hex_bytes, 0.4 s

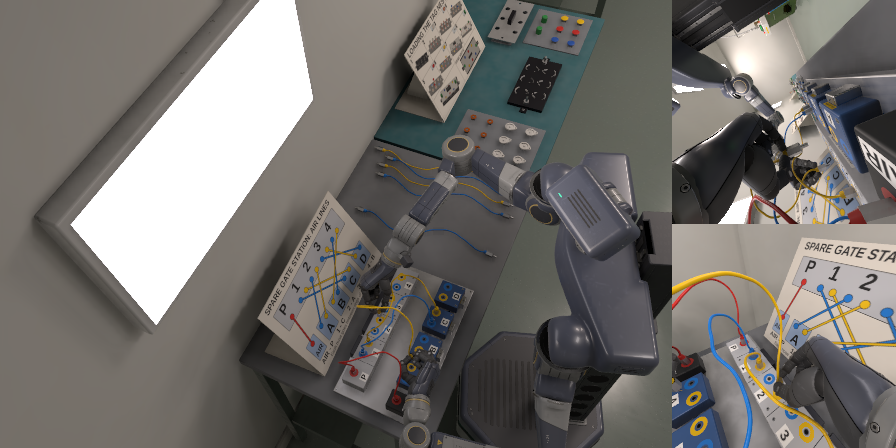R -45 1526 727, 8 82 -56, -99 0 -14, 0, tips 15 36 124, 16 57 126, 6 44 66, -10 42 59, -22 40 53. L 32 1507 591, -47 20 86, -87 9 -49, 0, tips 17 -35 107, 19 -55 108, 7 -46 62, -11 -43 56, -22 -42 51. Base. Camera 1633, -9 83 55, 99 11 0

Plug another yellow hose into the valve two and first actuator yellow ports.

7B37F78767C17F67D3FEC80080080080080080080080080080080080080080080095582183B8137527DFFEA800800800800800800800800800800800800800800800800800800
